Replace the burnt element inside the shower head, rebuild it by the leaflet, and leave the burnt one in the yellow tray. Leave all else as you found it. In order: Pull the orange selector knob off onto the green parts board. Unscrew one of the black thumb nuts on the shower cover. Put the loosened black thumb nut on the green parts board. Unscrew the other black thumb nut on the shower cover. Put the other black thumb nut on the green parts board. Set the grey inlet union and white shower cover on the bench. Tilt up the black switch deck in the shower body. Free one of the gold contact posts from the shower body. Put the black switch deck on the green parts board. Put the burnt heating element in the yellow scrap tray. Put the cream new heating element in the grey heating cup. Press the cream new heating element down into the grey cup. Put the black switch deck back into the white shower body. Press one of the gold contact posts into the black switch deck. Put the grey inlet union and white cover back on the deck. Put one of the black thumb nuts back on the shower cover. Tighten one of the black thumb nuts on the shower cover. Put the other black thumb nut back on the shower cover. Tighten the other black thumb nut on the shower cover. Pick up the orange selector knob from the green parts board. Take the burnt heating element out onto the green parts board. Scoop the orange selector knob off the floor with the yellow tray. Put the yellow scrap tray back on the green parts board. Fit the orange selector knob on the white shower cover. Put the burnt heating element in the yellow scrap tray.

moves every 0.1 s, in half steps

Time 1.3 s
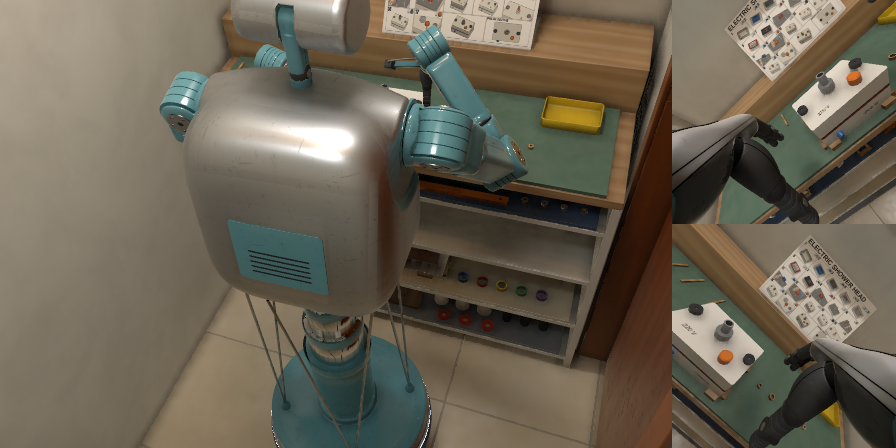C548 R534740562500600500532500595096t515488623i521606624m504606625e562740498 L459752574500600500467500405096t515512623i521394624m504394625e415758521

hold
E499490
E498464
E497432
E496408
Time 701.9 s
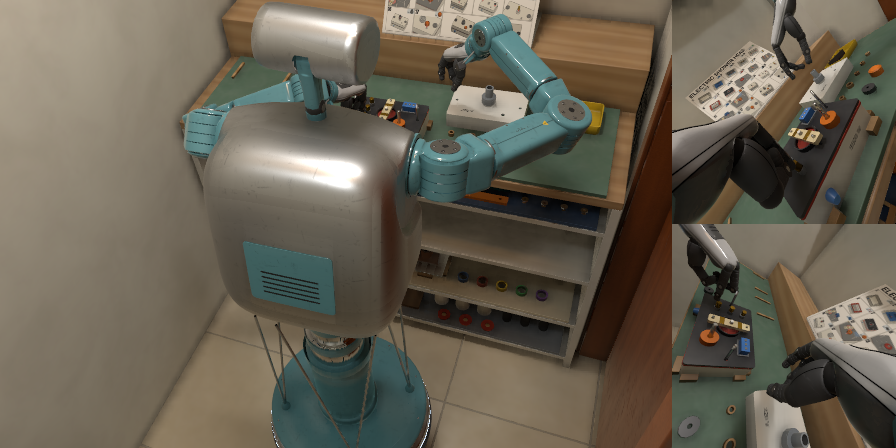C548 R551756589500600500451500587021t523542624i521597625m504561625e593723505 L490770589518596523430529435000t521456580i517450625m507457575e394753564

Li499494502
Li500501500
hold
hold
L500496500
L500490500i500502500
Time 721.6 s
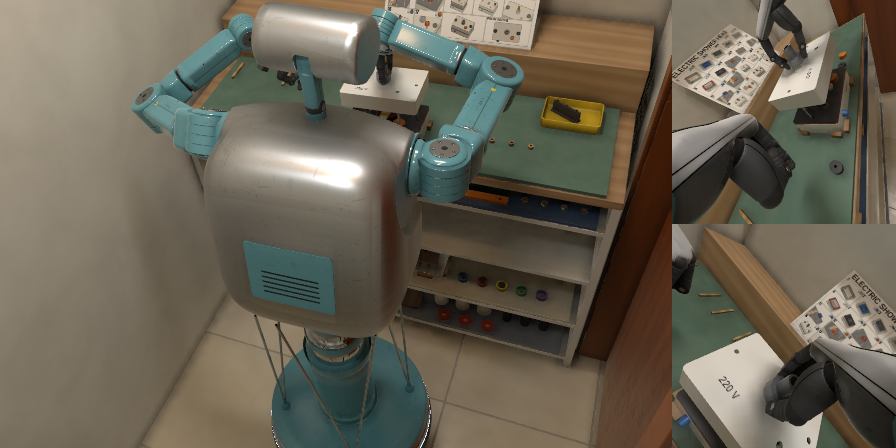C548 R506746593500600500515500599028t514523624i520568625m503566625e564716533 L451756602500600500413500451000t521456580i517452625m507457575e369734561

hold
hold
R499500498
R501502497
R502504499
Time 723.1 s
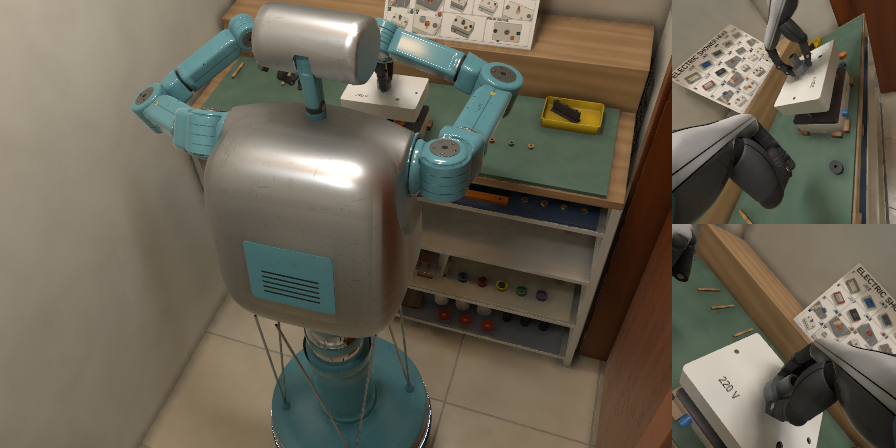C548 R506752593500600500517500599028t514523624i520568625m503566625e564720532 L451757602500600500413500451000t521456580i517452625m507457575e369734561

R502510499
R502510499
R502510499
R500510500
R499510498
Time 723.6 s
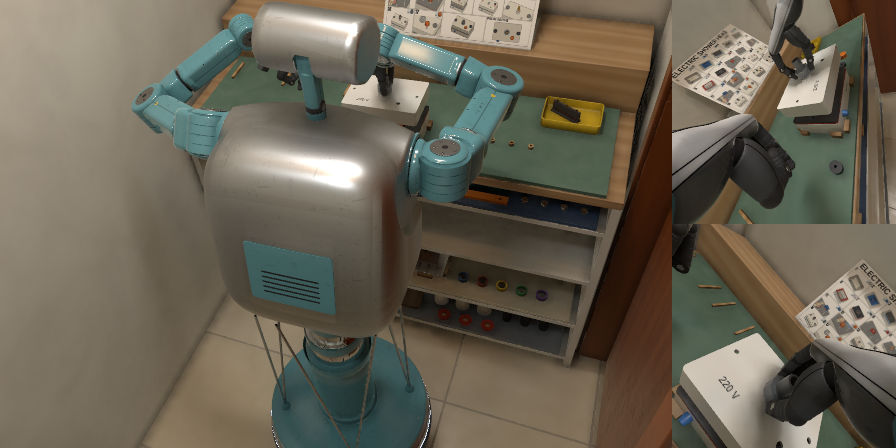C548 R507755593500600500517500599028t514523624i520568625m503566625e565721532 L451757602500600500413500451000t521456580i517452625m507457575e369734561

R499510498
R499510498
R500508500
R498506501
R498504501
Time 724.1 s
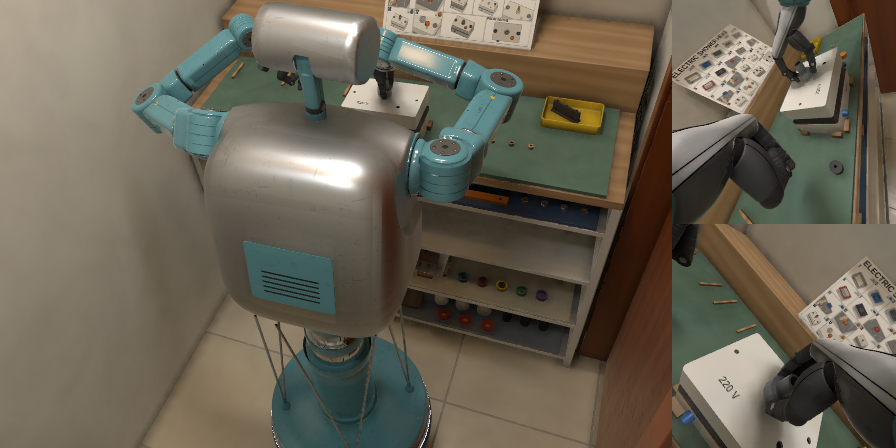C548 R506758593500600500517500599028t514523624i520568625m503566625e565723531 L451757602500600500413500451000t521456580i517452625m507457575e369734561

hold
hold
hold
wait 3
R502500499500502500500e500492500
R502502499
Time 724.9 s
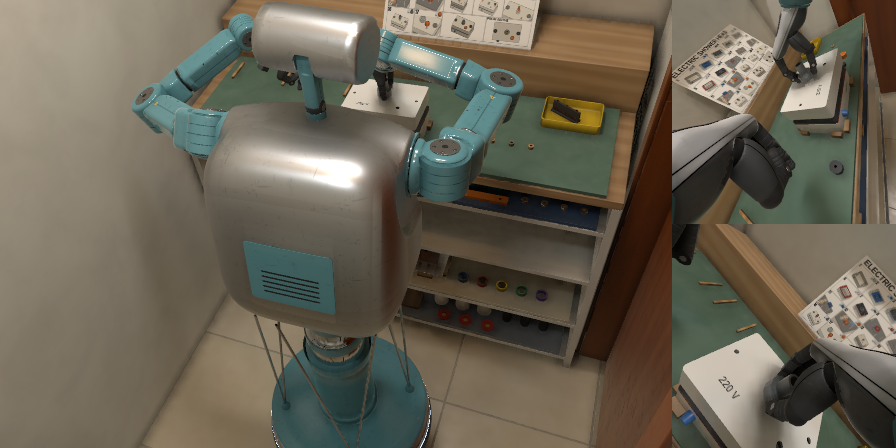C548 R506758593500600500517500598028t514523624i520568625m503566625e565723531 L451756602500600500413500451000t521456580i517452625m507457575e369734561

R502502499500502500500
hold
R500502500
R499502498
R497502499
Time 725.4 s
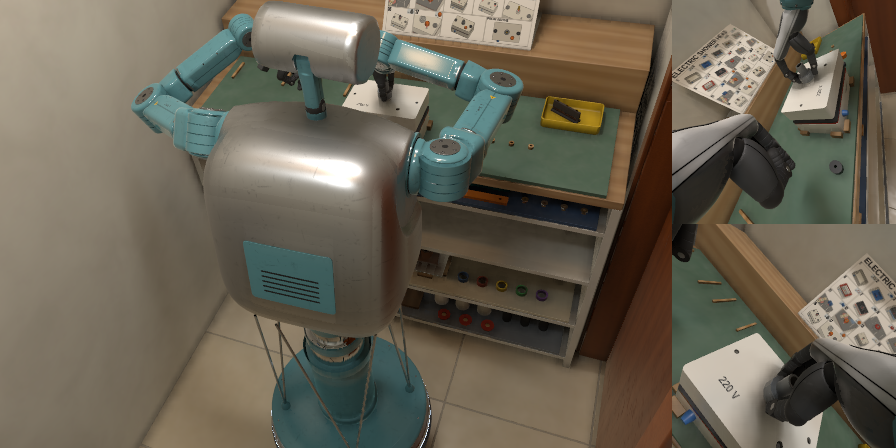C548 R506759593500600500518500598028t514523624i520568625m503566625e565723531 L451757602500600500413500451000t521456580i517452625m507457575e369734561

hold
R500502500
hold
R501502497
hold
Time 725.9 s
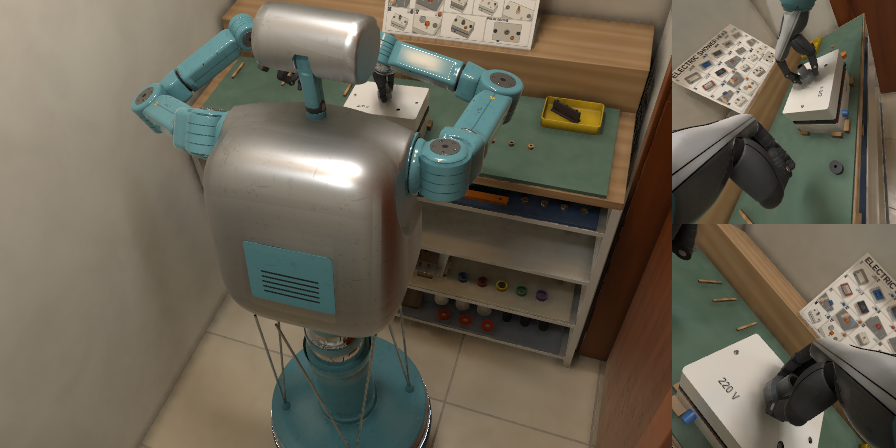C548 R506760593500600500518500598028t514523624i520568625m503566625e565723531 L451757602500600500413500451000t521456580i517452625m507457575e369734561

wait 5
R500500500
hold
R501498502
hold
R499498503
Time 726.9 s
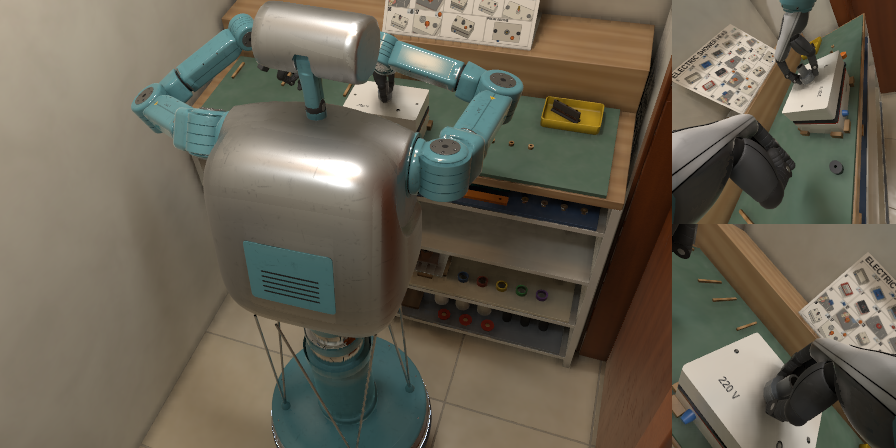C548 R507760593500600500518500598028t514523624i520568625m503566625e565723531 L451757602500600500413500451000t521456580i517452625m507457575e369734561

hold
R499500503
R500502500
hold
hold
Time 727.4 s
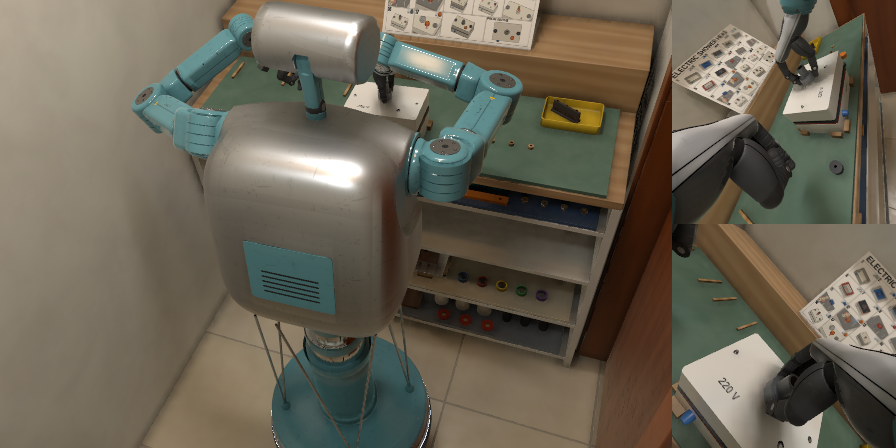C548 R506761593500600500518500598028t514523624i520568625m503566625e565724531 L451757602500600500413500451000t521456580i517452625m507457575e369734561

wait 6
R500500500
hold
R500502500
R500504500
R502506499
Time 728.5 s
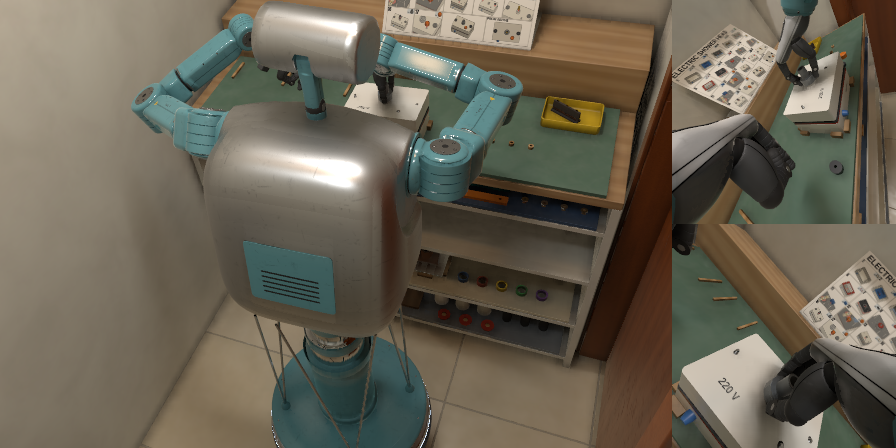C548 R506762593500600500518500598028t514523624i520568625m503566625e565724531 L451757602500600500413500451000t521456580i517452625m507457575e369734561

R502504499
R500504500
R498504501
R498506501
R500506500
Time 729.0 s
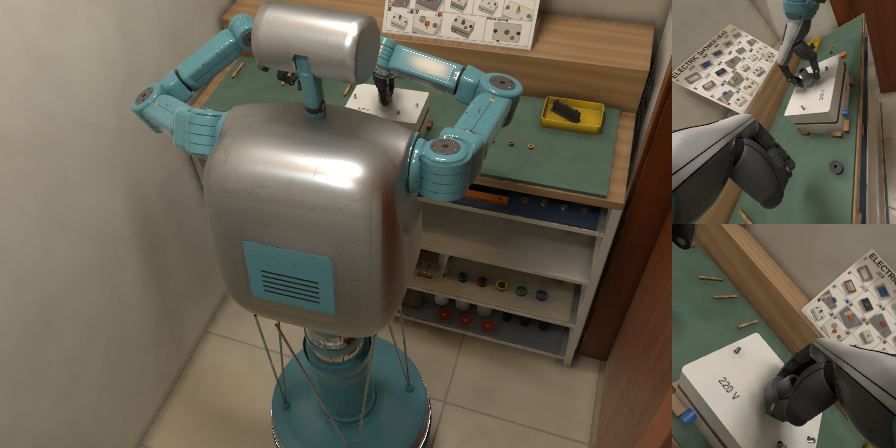C548 R507763593500600500518500598028t513523624i520568625m503566625e565725531 L451756602500600500413500451000t521456580i517452625m507457575e369734561

R499506498
R500498500
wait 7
R500500500
hold
R500502500
R498504501
hold
R498504501
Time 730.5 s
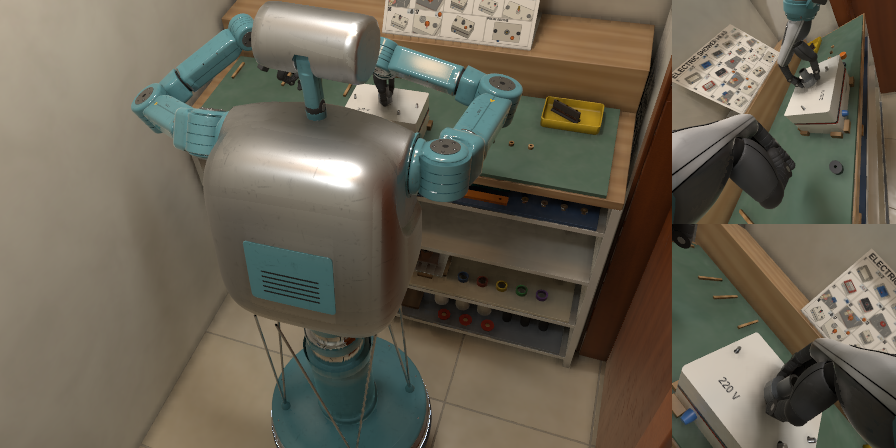C548 R507763593500600500518500598028t514523624i521568625m504566625e565725531 L451756602500600500413500451000t521456580i517452625m507457575e369733561

Rt505532489i500477492m501489495
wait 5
Rt503519496i500487497m500494498
Rt500502500i500499500m500499500
R498502501t500499500i500501500m500501500
Rt500499500i500502500m500502500
Rt500499500i500502500m500502500
Rt500498500i500503500m500503500
Rt501494500i500507500m500509500
Rt502489499i500512500m501513500
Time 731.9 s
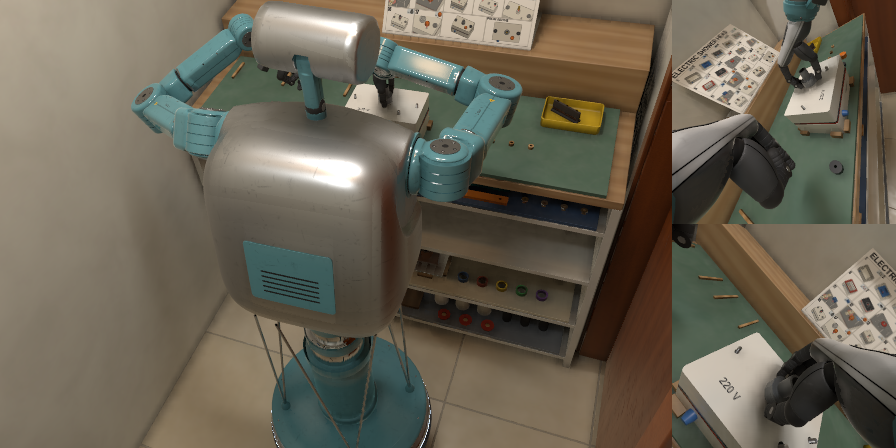C548 R506764593500600500518500598038t513519625i521573626m503571625e564725531 L450757602500600500413500451000t521456580i517452625m507457575e369734561

Rt502489499i500513499m501514500
Rt501492500i500509500
Rt500497500m500505500
Ri500501500
hold
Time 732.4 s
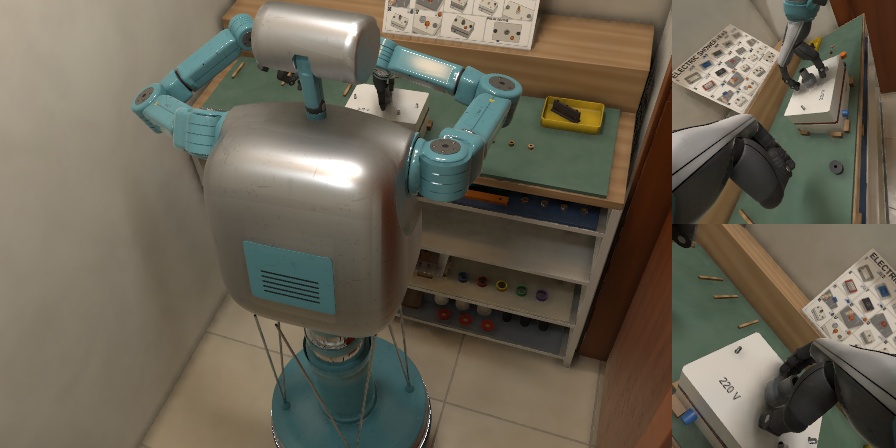C548 R506764593500600500518500598062t515508624i521585626m504585625e564725531 L451756602500600500413500451000t521456580i517452625m507457575e369734561

R502490499
R502474499
R504454500
R508440498
R520440491
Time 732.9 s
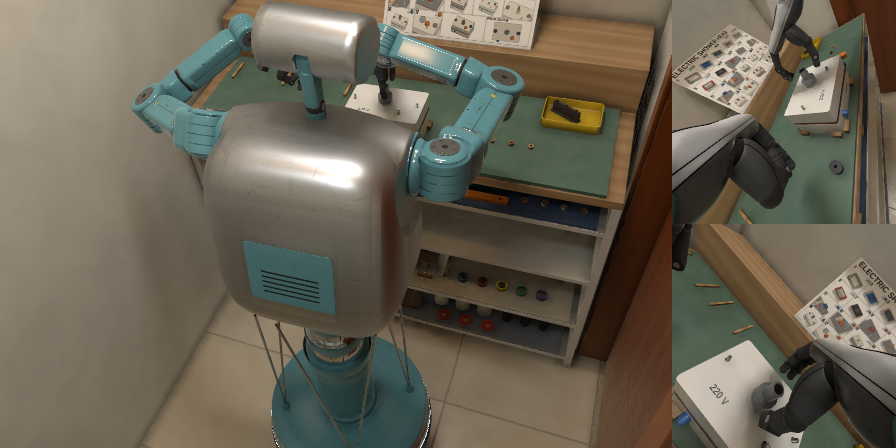C548 R508753593500600500518500598062t515508624i521585625m504585625e565721531 L450756602500600500413500451000t521456580i517452625m507457575e369734561

R534456479
R550478470
R560498463500498500500e558498459
R565508459
R566514458498498501500
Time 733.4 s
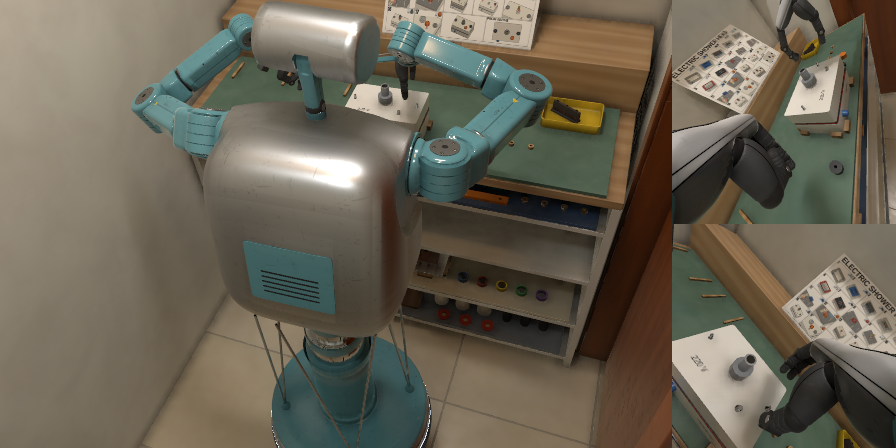C548 R522750584500600501517499599062t515508624i521585625m504585625e577719523 L451756602500600500413500451000t521456580i517452625m507457575e369733560

R567518460497498499500
R568524461497498499500
R564530463
R563540464
R559544466
